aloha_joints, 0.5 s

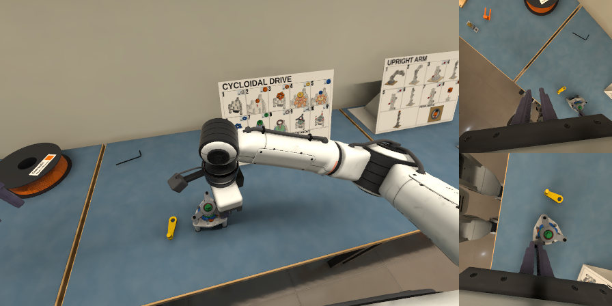R joints 62 18 -75 107 65 -103 163, 373 -29 94, 0 -1 -100, 99 17 0, 7. L joints 109 73 -83 125 -70 107 -70, 330 311 305, 0 0 -100, 82 -58 0, 21. Torso joints 388. Base. Head -9 48. Camera 148 -12 575, 66 -10 -74, -15 -99 0
[1.904, 1.282, -1.455, 2.180, -1.228, 1.868, -1.230, 0.16, 1.077, 0.310, -1.304, 1.865, 1.140, -1.798, 2.844, 0.05, 0.388, 0.000, 0.000, 0.000, -0.149, 0.839]

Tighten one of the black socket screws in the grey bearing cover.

[1.904, 1.282, -1.455, 2.180, -1.228, 1.868, -1.230, 0.16, 1.073, 0.315, -1.303, 1.870, 1.138, -1.788, 2.835, 0.11, 0.388, 0.000, 0.000, 0.000, -0.151, 0.838]
